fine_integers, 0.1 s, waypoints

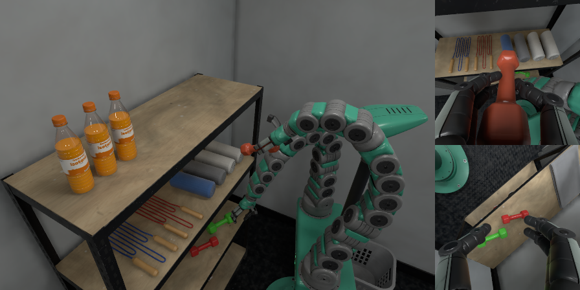R 455 22 906, 29 18 -94, 71 62 34, 55, tips 0 -37 145, 12 36 146, -12 36 146. L 379 123 1454, 62 -22 -75, -39 -92 -6, 17, tips 0 18 144, 12 -17 146, -12 -15 146. Camera 324 1015 2061, 21 -80 -56, -97 -25 0
45490,2153,90583,12239,26474,4253,5544,0,-3684,14507,1151,3558,14624,-1151,3583,14632,37927,12254,145389,27911,-6057,10722,1685,0,1816,14449,1152,-1677,14586,-1151,-1481,14608

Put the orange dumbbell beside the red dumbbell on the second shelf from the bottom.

45470,2093,90503,12238,26463,4243,5619,0,-3679,14472,1152,3575,14602,-1152,3610,14615,38906,15661,135850,29820,-4003,9207,245,0,-886,13061,1151,433,13740,-1151,532,13674
